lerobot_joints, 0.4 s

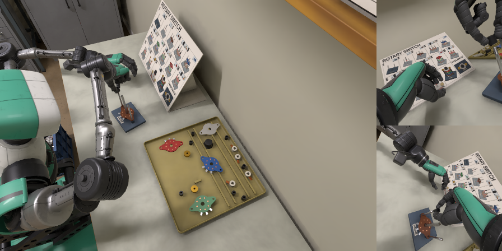R joints 150 22 -89 98 109 -65 27, 487 104 149, 0 0 -100, 57 82 0, 2, tips 16 35 124, 16 59 126, 7 44 66, -10 42 59, -21 41 53. L joints 110 97 -77 134 74 -20 35, 569 224 78, 50 -43 -75, -75 22 -63, 20, tips 15 -30 124, 21 -64 125, 4 -65 125, -12 -65 122, -27 -67 109. Torso joints 52. Base. Camera 432 -577 806, 27 51 -82, 89 -45 2
{"right_j1.pos": 150.5, "right_j2.pos": 21.7, "right_j3.pos": -89.0, "right_j4.pos": 98.1, "right_j5.pos": 109.4, "right_j6.pos": -65.2, "right_j7.pos": 26.8, "right_grip.pos": 2, "right_thumb_x.pos": 15.6, "right_thumb_y.pos": 34.8, "right_thumb_z.pos": 124.5, "right_index_x.pos": 16.0, "right_index_y.pos": 59.1, "right_index_z.pos": 125.8, "right_middle_x.pos": 6.6, "right_middle_y.pos": 43.9, "right_middle_z.pos": 66.2, "right_ring_x.pos": -10.0, "right_ring_y.pos": 41.9, "right_ring_z.pos": 58.6, "right_little_x.pos": -21.3, "right_little_y.pos": 40.6, "right_little_z.pos": 53.1, "left_j1.pos": 109.9, "left_j2.pos": 97.3, "left_j3.pos": -76.8, "left_j4.pos": 133.5, "left_j5.pos": 74.1, "left_j6.pos": -19.7, "left_j7.pos": 35.1, "left_grip.pos": 21, "left_thumb_x.pos": 14.8, "left_thumb_y.pos": -29.5, "left_thumb_z.pos": 124.3, "left_index_x.pos": 21.0, "left_index_y.pos": -63.8, "left_index_z.pos": 125.2, "left_middle_x.pos": 4.1, "left_middle_y.pos": -64.6, "left_middle_z.pos": 124.9, "left_ring_x.pos": -12.4, "left_ring_y.pos": -65.0, "left_ring_z.pos": 121.7, "left_little_x.pos": -27.4, "left_little_y.pos": -67.1, "left_little_z.pos": 109.3, "t1.pos": 52.4, "forward.pos": 0.0, "left.pos": 0.0, "turn_left.pos": 0.0}

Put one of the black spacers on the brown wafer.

{"right_j1.pos": 149.6, "right_j2.pos": 23.4, "right_j3.pos": -88.9, "right_j4.pos": 100.9, "right_j5.pos": 108.1, "right_j6.pos": -62.2, "right_j7.pos": 29.2, "right_grip.pos": 0, "right_thumb_x.pos": 15.8, "right_thumb_y.pos": 40.2, "right_thumb_z.pos": 123.1, "right_index_x.pos": 16.7, "right_index_y.pos": 53.6, "right_index_z.pos": 124.3, "right_middle_x.pos": 6.6, "right_middle_y.pos": 43.9, "right_middle_z.pos": 66.3, "right_ring_x.pos": -10.2, "right_ring_y.pos": 42.4, "right_ring_z.pos": 58.1, "right_little_x.pos": -20.9, "right_little_y.pos": 40.6, "right_little_z.pos": 52.8, "left_j1.pos": 109.9, "left_j2.pos": 97.4, "left_j3.pos": -76.8, "left_j4.pos": 133.5, "left_j5.pos": 74.2, "left_j6.pos": -19.6, "left_j7.pos": 35.0, "left_grip.pos": 21, "left_thumb_x.pos": 14.8, "left_thumb_y.pos": -29.3, "left_thumb_z.pos": 124.3, "left_index_x.pos": 21.0, "left_index_y.pos": -64.0, "left_index_z.pos": 125.3, "left_middle_x.pos": 4.1, "left_middle_y.pos": -64.1, "left_middle_z.pos": 124.9, "left_ring_x.pos": -12.5, "left_ring_y.pos": -65.2, "left_ring_z.pos": 121.7, "left_little_x.pos": -27.3, "left_little_y.pos": -67.0, "left_little_z.pos": 109.3, "t1.pos": 52.4, "forward.pos": 0.1, "left.pos": 0.0, "turn_left.pos": 0.0}
